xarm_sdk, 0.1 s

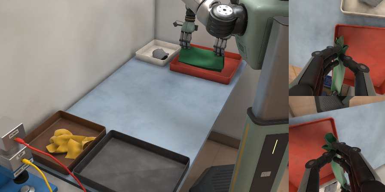R 419 79 167, -23 22 -95, -69 65 32, 0, tips 0 -12 143, 23 -4 144, 0 5 148, -23 -5 144. L 534 248 169, -18 13 -98, 80 -56 -22, 2, tips 0 15 145, 23 1 145, 0 -4 148, -23 1 146. Base. Camera -1071 699 933, 82 -10 -56, -12 -99 0
right.set_servo_cartesian([419.3, 79.3, 167.5, 161.2, 0.0, -133.2])
right.set_gripper_position(0)
right.move_thumb(0.0, -11.9, 143.2)
right.move_index(23.0, -4.3, 143.5)
right.move_middle(0.0, 4.9, 148.3)
right.move_ring(-23.0, -5.3, 144.0)
left.set_servo_cartesian([534.2, 247.9, 169.5, -167.2, 0.0, 54.9])
left.set_gripper_position(14)
left.move_thumb(0.0, 15.4, 144.5)
left.move_index(23.0, 0.5, 145.0)
left.move_middle(0.0, -4.4, 147.9)
left.move_ring(-23.0, 1.0, 145.9)
base.move(0.0, 0.0, 0.0)

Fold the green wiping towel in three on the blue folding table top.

right.set_servo_cartesian([407.3, 87.7, 174.7, 161.9, -0.2, -131.7])
right.move_thumb(0.0, -4.9, 140.1)
right.move_index(23.0, -4.9, 143.1)
right.move_middle(0.0, -7.0, 143.1)
right.move_ring(-23.0, -6.4, 143.5)
left.set_servo_cartesian([523.0, 255.3, 176.5, -165.9, 0.2, 54.7])
left.set_gripper_position(0)
left.move_thumb(0.0, 5.5, 140.5)
left.move_index(23.0, 4.2, 142.8)
left.move_middle(0.0, 4.7, 143.8)
left.move_ring(-23.0, 5.0, 143.9)
